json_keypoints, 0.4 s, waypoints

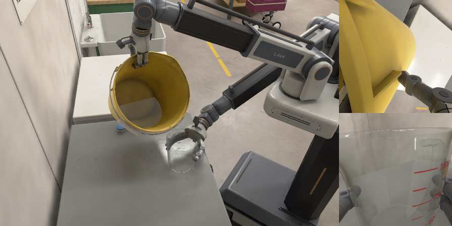R 319 616 73, -6 100 -6, 100 6 0, 103, tips 0 -60 146, 12 61 147, -12 59 147. L 554 581 366, 33 -13 -93, 87 -35 35, 0, tips 0 11 144, 12 -5 146, -12 -6 146. Camera -50 1234 867, 44 -63 -64, -82 -58 1
{"right": {"points": [326.2, 496.7, 80.1, 257.4, 612.4, 73.3, 379.8, 620.2, 73.0], "thumb": [0.0, -59.6, 145.7], "index": [11.5, 60.8, 146.9], "middle": [-11.5, 59.4, 147.0]}, "left": {"points": [514.9, 596.8, 478.1, 563.1, 577.5, 369.5, 545.8, 584.5, 362.4], "thumb": [0.0, 11.1, 144.4], "index": [11.5, -5.4, 145.9], "middle": [-11.5, -5.9, 146.0]}}

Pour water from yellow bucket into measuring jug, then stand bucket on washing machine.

{"right": {"points": [326.1, 497.0, 79.6, 263.9, 612.7, 72.7, 371.4, 620.3, 73.6], "thumb": [0.0, -23.2, 144.3], "index": [11.5, 27.8, 147.0], "middle": [-11.5, 26.4, 146.1]}, "left": {"points": [467.9, 613.5, 476.1, 541.3, 601.2, 381.5, 524.8, 604.0, 370.5], "thumb": [0.0, -18.3, 125.8], "index": [11.5, 18.5, 131.4], "middle": [-11.5, 16.1, 133.0]}}
